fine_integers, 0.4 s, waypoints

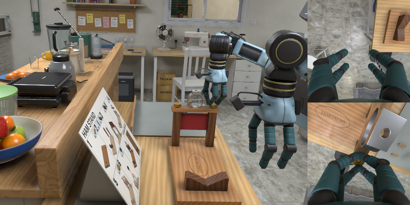R 407 -63 221, 0 0 -100, 39 -92 0, 0, tips 19 -5 130, 19 5 131, -19 5 131, -19 -5 130. L 401 468 281, 0 0 -100, 2 -100 0, 46, tips 19 31 131, 19 -31 131, -19 -31 131, -19 31 131. Base. Camera 646 1018 573, -1 -95 -32, -100 0 3
40692,-6323,22059,30754,6315,-4,0,1868,-482,12956,1857,464,13053,-1857,479,13065,-1857,-471,13025,40073,46838,28113,31398,323,65,4593,1858,3100,13083,1857,-3113,13129,-1857,-3095,13093,-1857,3081,13092,0,0,0

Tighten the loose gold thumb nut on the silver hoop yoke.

40679,-6296,20789,31047,4601,28,0,1867,1697,11610,1857,-2791,10568,-1857,-2866,10579,-1857,2824,10552,40035,46837,28126,31404,323,63,4576,1859,3114,13070,1857,-3118,13124,-1857,-3117,13081,-1857,3083,13087,-5,4,0
